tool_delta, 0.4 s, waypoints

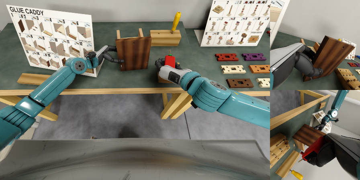R 142 383 326, 21 39 90, -98 3 21, 36, tips 16 21 124, 21 72 125, 4 72 125. L -69 455 434, 90 43 6, 8 -2 -100, 40, tips 15 -19 124, 21 -74 125, 4 -74 125. Base. Head 0 62. Camera 1364, 0 88 47, 100 0 0

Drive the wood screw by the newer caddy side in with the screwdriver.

R554522457483468471485t502535487i499477493m500487496 L501501500500500500501t500500500i500500500m500501500 B500500500
